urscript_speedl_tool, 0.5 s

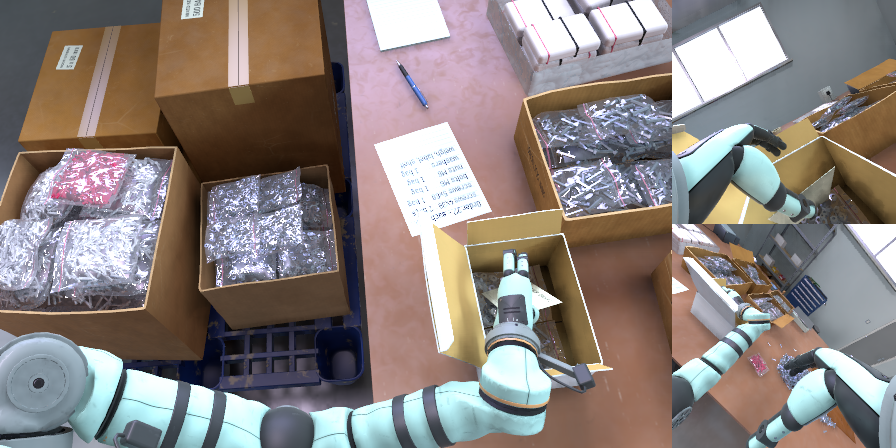R -105 591 16, 0 100 0, 100 0 5, 81, tips 13 -10 103, 18 89 104, 3 89 105. L 179 808 320, 32 81 49, 14 47 -87, 70, tips 13 2 104, 18 -80 105, 4 -81 105. Camera 941, -10 88 47, 99 11 0

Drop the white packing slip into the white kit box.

speedl(in_tool([0.000, 0.000, 0.000, 0.00, 0.00, 0.00]), a=5) # right
rq_move(0) # right
set_thumb([0.000, 0.000, 0.000]) # right
set_index([0.000, 0.000, 0.000]) # right
set_middle([0.000, 0.000, 0.000]) # right
speedl(in_tool([0.010, -0.003, -0.026, 0.00, 0.00, 0.00]), a=5) # left
rq_move(33) # left
set_thumb([0.000, 0.000, 0.000]) # left
set_index([0.000, 0.000, 0.000]) # left
set_middle([0.000, 0.000, 0.000]) # left
